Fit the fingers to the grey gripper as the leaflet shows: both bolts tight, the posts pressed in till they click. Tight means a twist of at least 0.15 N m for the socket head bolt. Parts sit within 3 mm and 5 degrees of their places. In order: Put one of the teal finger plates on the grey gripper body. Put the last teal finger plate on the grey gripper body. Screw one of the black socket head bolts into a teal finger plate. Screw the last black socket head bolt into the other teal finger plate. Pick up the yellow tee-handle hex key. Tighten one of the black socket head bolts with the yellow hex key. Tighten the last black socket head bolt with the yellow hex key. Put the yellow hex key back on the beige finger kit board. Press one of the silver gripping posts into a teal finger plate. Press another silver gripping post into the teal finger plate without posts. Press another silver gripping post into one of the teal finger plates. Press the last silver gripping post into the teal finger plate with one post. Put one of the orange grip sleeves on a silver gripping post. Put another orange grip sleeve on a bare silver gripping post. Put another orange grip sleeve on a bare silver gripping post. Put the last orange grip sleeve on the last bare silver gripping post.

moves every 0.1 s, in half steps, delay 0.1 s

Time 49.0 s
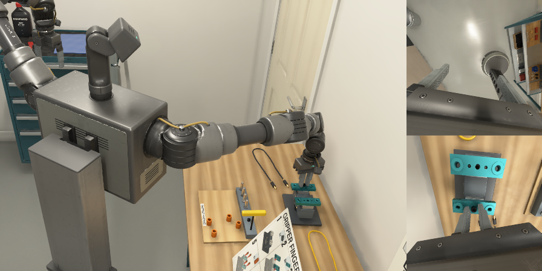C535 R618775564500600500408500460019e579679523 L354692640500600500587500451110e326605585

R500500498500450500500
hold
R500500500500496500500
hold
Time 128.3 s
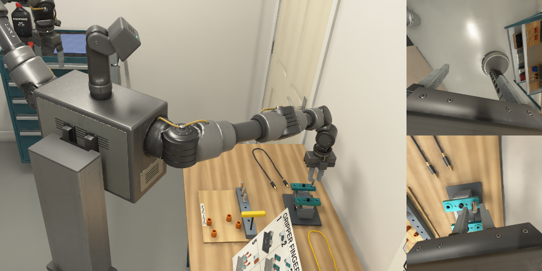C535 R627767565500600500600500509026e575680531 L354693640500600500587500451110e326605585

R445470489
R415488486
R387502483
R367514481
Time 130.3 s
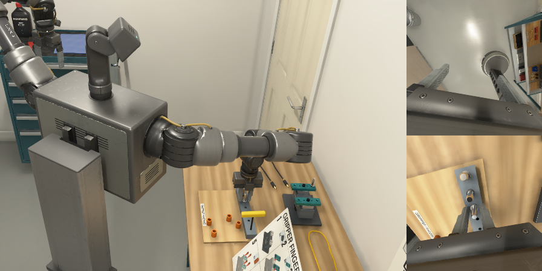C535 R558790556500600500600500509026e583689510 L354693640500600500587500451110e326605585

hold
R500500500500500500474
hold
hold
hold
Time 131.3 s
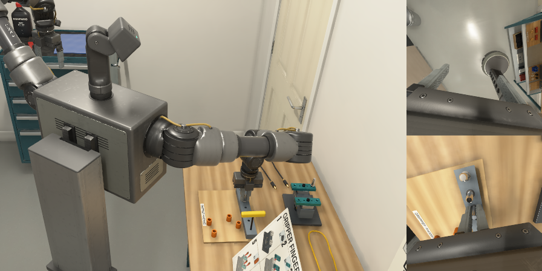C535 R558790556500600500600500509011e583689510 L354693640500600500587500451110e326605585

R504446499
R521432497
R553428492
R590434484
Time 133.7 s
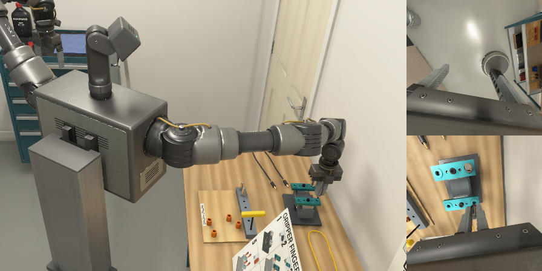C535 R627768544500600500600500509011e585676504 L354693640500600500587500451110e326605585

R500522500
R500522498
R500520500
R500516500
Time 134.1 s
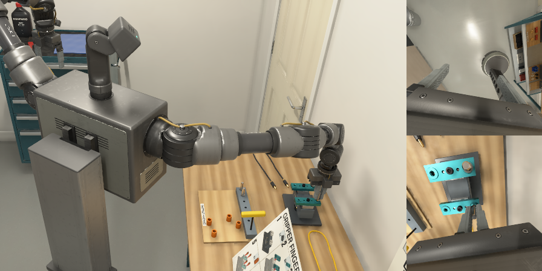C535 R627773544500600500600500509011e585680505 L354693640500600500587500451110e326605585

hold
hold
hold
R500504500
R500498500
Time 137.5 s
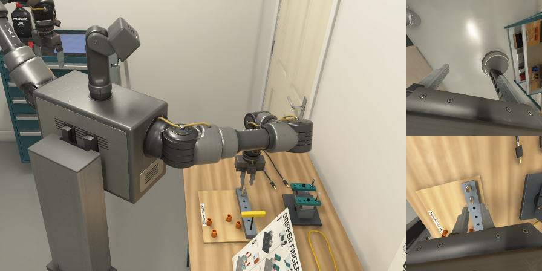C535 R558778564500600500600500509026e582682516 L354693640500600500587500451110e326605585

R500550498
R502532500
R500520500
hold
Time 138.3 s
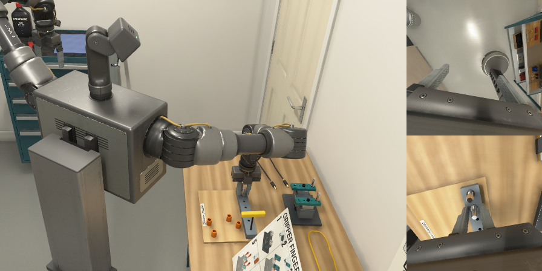C535 R558790565500600500600500509026e580690517 L354693640500600500587500451110e326605585

hold
R500500500500500500474
hold
hold
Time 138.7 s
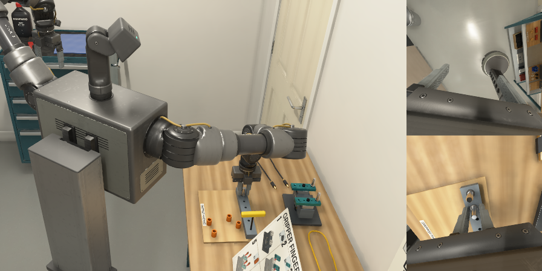C535 R558790564500600500600500509016e580690517 L354693640500600500587500451110e326605585

hold
R500498500
R500490500
R500476500
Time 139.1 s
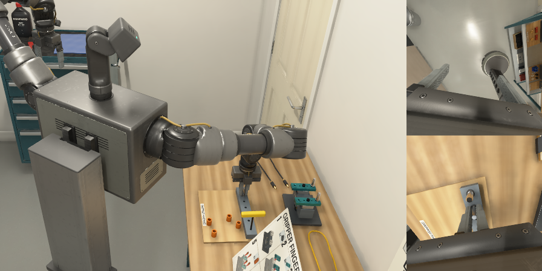C535 R558790564500600500600500509011e580690517 L354693640500600500587500451110e326605585

R502462500
R512450501
R539446501
R570448500e514458475
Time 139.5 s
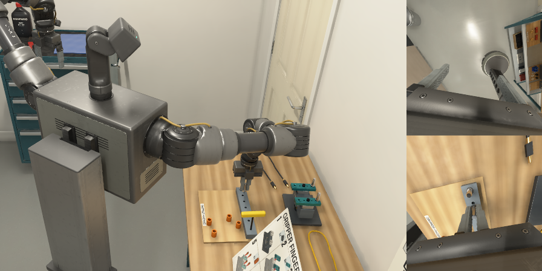C535 R559782565500600500600500509011e581686516 L354693640500600500587500451110e326605585

R600454501e513460472
R621460502e510464474
R629464502
R630466500
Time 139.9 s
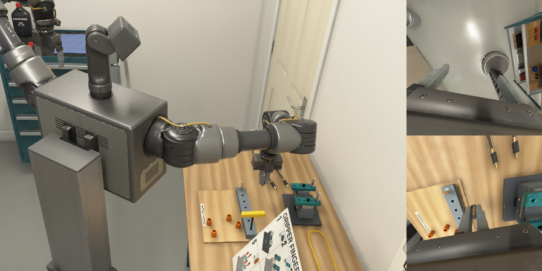C535 R579774565499600500600501509011e584679511 L354693640500600500587500451110e326604585

R619466501
R602472502499500498500
R580478502
R559484502
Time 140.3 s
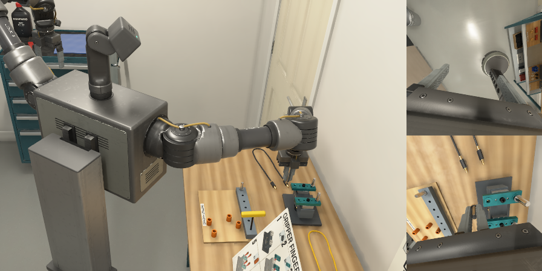C535 R602768565499600500600501509011e584675511 L354693640500600500587500451110e326605585

R537490501
R520494501
R508496500
hold
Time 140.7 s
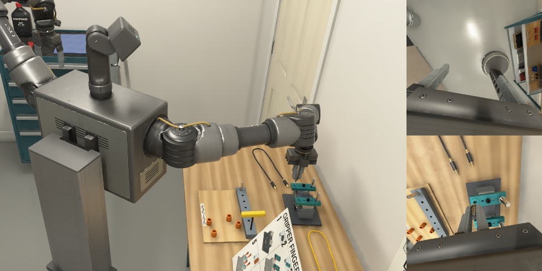C535 R608766565500600500600500509011e583675514 L354693640500600500587500451110e326605585

hold
hold
R500512500
R500524500
R500530500
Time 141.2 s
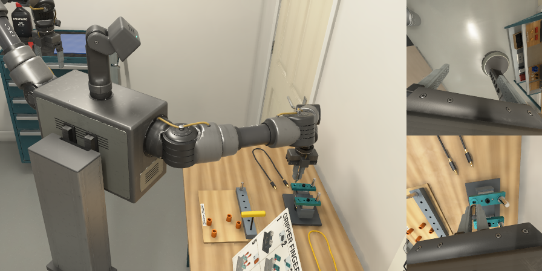C535 R609767565500600500600500509011e583675515 L354693640500600500587500451110e326605585

R500526500
R500522500
R500520500
R498518500
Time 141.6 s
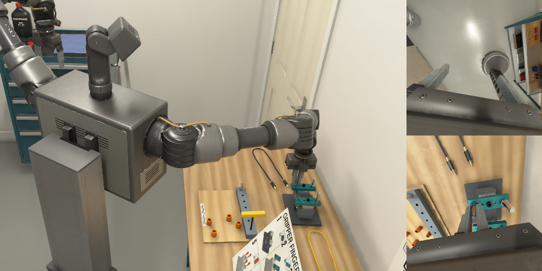C535 R609772565500600499600500508011e582678516 L354693640500600500587500451110e326605585

R500516500
hold
hold
hold
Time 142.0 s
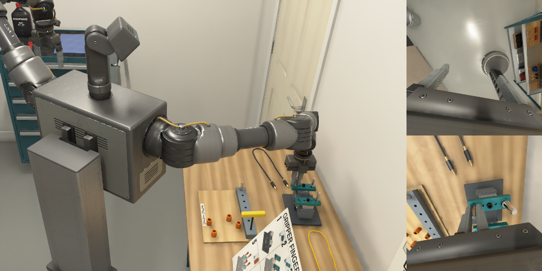C535 R609773565500600500600500508011e582680516 L354693640500600500587500451110e326605585

hold
R500504500
R500498500
hold
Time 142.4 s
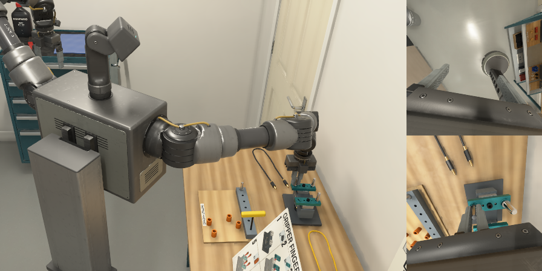C535 R609773565500600500600500509011e582680516 L354693640500600500587500451110e326605585

hold
hold
R500498500500500500515
hold
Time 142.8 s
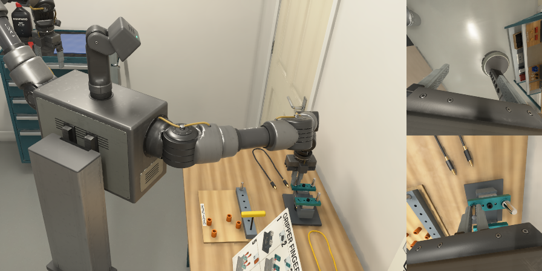C535 R609773565500600500600500509011e582679516 L354693640500600500587500451110e326605585

hold
hold
R498496500
R500486500
R500476500e501478496
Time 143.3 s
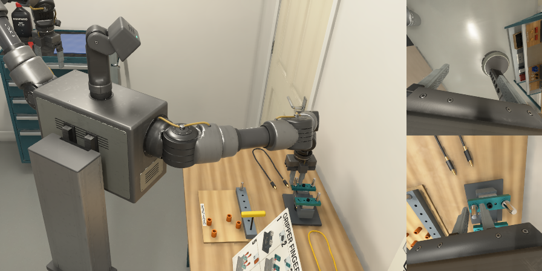C535 R609773565500600500600500509026e582679516 L354693640500600500587500451110e326605585

R500464500
R498458500
R492452500
R479456501
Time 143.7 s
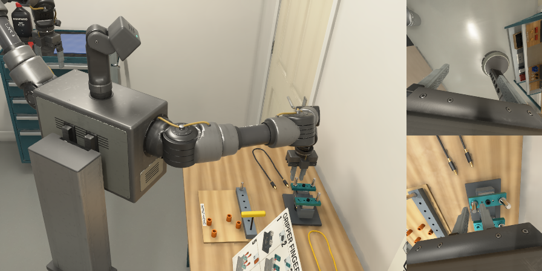C535 R609767565500600500600500509026e582674515 L354693640500600500587500451110e326604585

R449472506
R417492513e502482490
R385512518e502488499
R368524520e497500514
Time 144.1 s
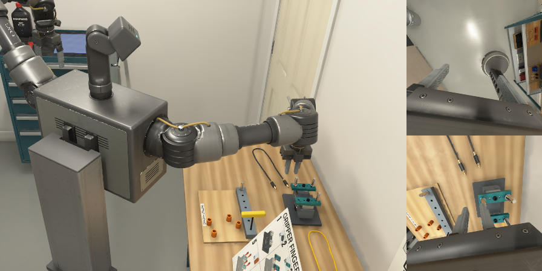C535 R600761566500600500600500508026e583670512 L354693640500600500587500451110e326605585

R359532522
R359540522
R372552519
R392566515
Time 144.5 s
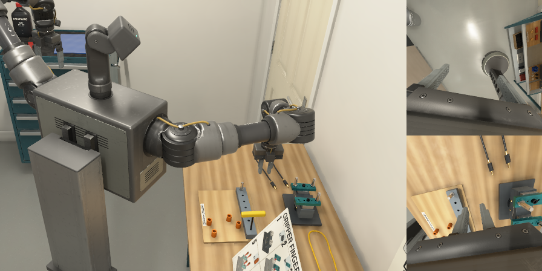C535 R573767570501600500600499508026e582673517 L354693640500600500587500451110e326604585

R430580510
R462584505
R487576501
R496558499
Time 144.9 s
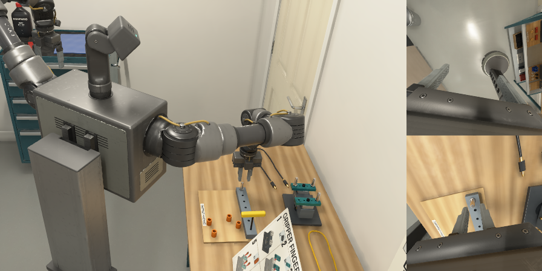C535 R557781573500600499600500508026e578683524 L354693640500600500587500451110e326604585

R500538498
R500522500
R500510500
hold
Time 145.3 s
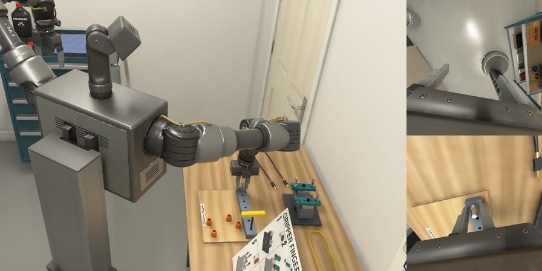C535 R557790573500600499600500508026e576689525 L354693640500600500587500451110e326604585

hold
hold
R500500500500500500474
hold
hold
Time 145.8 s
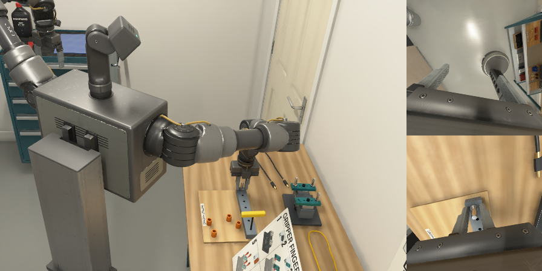C535 R557791573500600500600500508026e576689525 L354693640500600500587500451110e326604585

hold
hold
hold
R500496500
R500486500
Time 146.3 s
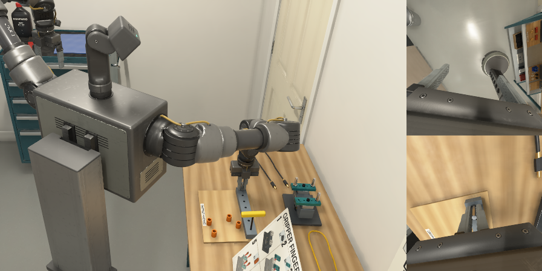C535 R557791573500600500600500508011e576689526 L354693640500600500587500451110e326604585

R502474500
R507458497
R517448490
R545444474
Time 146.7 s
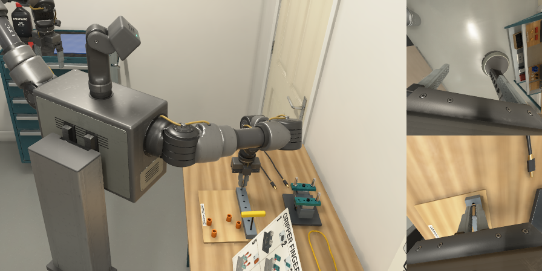C535 R558785573500600500600500509011e577687525 L354693640500600500587500451110e326604585

R576450456
R606456441e535460420
R621464432e531464413
R626466429e525470413
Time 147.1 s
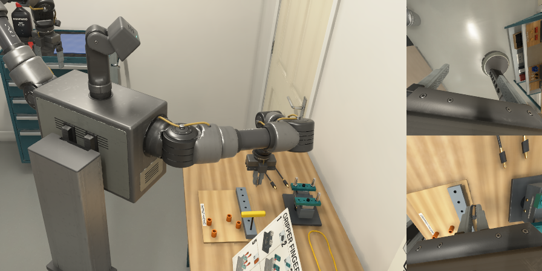C535 R573775564500600500600500509011e583679513 L354693640500600500587500451110e326605585

R623466431e518474424
R614470435
R604472442
R583478454
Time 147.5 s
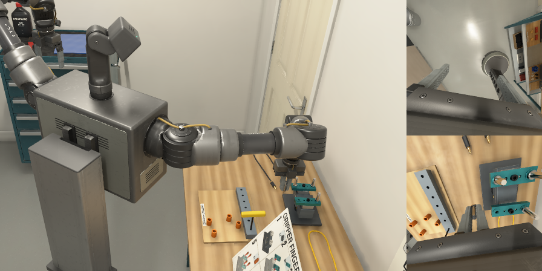C535 R597769550500600500600500509011e587674498 L354693640500600500587500451110e326605585

R562484465
R540490479
R523494489
R509496496
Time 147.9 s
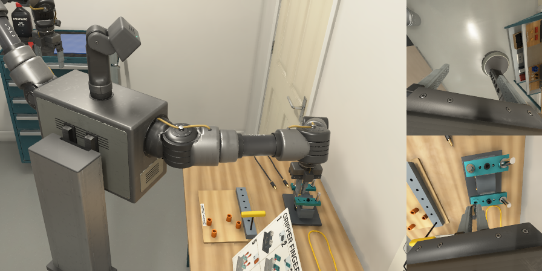C535 R608766544500600500600500509011e587673492 L354693640500600500587500451110e326605585

hold
hold
hold
hold
R498514500
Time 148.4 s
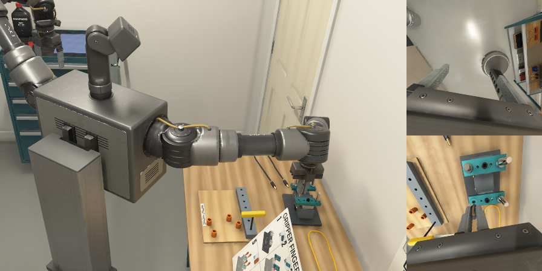C535 R609766543500600500600500508011e587673492 L354693640500600500587500451110e326605585

R498524500
R498530500
R500526500
R500524500
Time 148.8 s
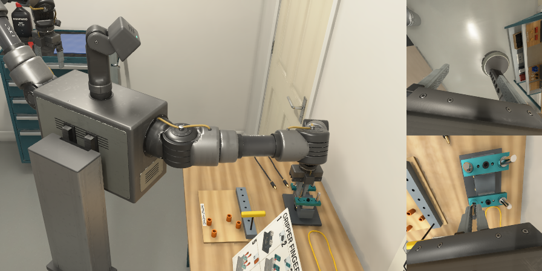C535 R609770543500600500600500508011e587675493 L354693640500600500587500451110e326605585

R500522500
R499520498
R500514500
R500512498
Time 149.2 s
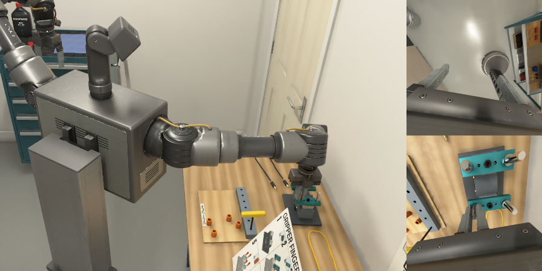C535 R609774543500600500600500508011e587677494 L354693640500600500587500451110e326605585

hold
hold
R500506498
R500500498
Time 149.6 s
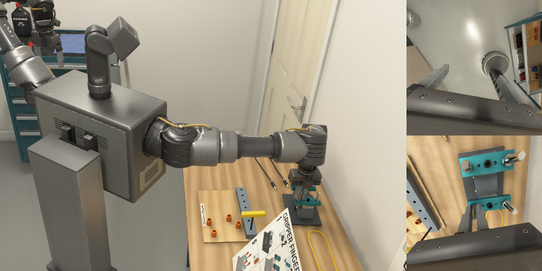C535 R609774543500600500600500508011e587677494 L354693640500600500587500451110e326605585

R500498498
hold
hold
R500498500500500500523
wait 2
